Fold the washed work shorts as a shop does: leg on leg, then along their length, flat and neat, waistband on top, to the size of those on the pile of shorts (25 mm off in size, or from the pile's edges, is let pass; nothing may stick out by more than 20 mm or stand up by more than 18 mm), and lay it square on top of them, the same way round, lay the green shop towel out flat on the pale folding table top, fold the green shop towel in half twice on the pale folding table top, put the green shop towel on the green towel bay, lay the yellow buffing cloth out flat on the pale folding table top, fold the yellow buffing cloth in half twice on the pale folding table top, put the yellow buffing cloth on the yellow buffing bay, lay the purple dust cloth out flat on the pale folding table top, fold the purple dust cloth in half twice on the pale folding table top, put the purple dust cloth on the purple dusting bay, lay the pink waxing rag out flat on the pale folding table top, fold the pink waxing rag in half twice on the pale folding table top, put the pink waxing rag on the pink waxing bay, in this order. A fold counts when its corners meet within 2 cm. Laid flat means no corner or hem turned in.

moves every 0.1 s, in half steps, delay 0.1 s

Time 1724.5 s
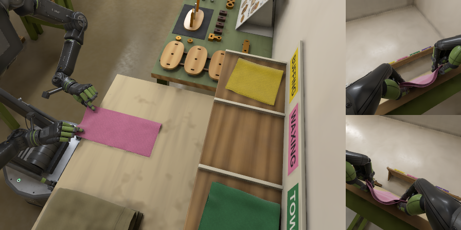C555 R415722381587546517548412494000t515535626i517550625m507544571r490540563l479539557e347685309 L423722409565546439456588519000t515463626i516448626m506457573r490460565l479461558e390696515

Rm500500497r500500497l500500498 Lm500500497r500500497l501499497
Rm500500497r500500497l500500498 Lm500500497
Rt500517495m500500497l500500498 Lm500500497r500500497l500500498
Rm500500497r500501497l500501498 Lm500500497l500500498
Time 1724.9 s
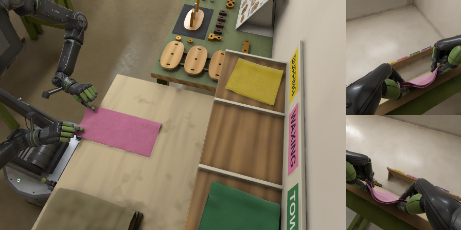C555 R415722381587546517548412494000t516537626i519552626m507544567r490540560l479539554e347685309 L423722409565546439456588519000t515463626i516448626m506457569r490460561l479460555e390696515

Rm500500497 Lm500500497r500499497l500500498
Rm500501498l500501499 Lm500500497l500499498
Rm500501498r500501499l500501499 Lr500499498
Lm500499498r500499499
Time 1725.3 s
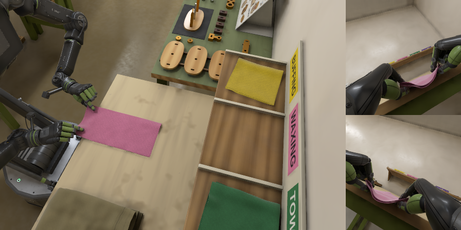C555 R415722381587546517548412494000t516538626i519552626m507545563r490541557l479540552e347685309 L423722409565546439456588519000t515463626i516448626m506457564r490459558l479460552e390696515

Rr499501499l500501499 Ll500499499
Rr499501499 Lm500499499r499499499
Lr499499499
Rr500501499 Lr500499499
Lr500499499
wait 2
